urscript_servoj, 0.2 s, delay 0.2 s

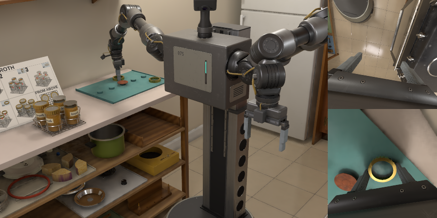R joints 41 119 -125 70 -11 41 -82, -96 -825 25, 0 0 -100, -53 -85 0, 72. L joints -10 126 11 117 -72 30 128, 375 510 228, 0 0 -100, 0 100 0, 110. Torso joints 689. Base. Camera 1330 1071 801, -63 -67 -39, -71 70 -4
servoj([0.7102, 2.0740, -2.1856, 1.2282, -0.1997, 0.7149, -1.4274]) # right
rq_move(88) # right
servoj([-0.1694, 2.1905, 0.1855, 2.0346, -1.2507, 0.5288, 2.2352]) # left
rq_move(0) # left
set_torso([0.689])
set_base([0.000, 0.000, 0.0000])

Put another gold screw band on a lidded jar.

servoj([0.6902, 2.0857, -2.1663, 1.2364, -0.2020, 0.7215, -1.4282]) # right
rq_move(119) # right
servoj([-0.1696, 2.1900, 0.1850, 2.0339, -1.2506, 0.5285, 2.2342]) # left
set_base([0.000, 0.000, 0.0003])
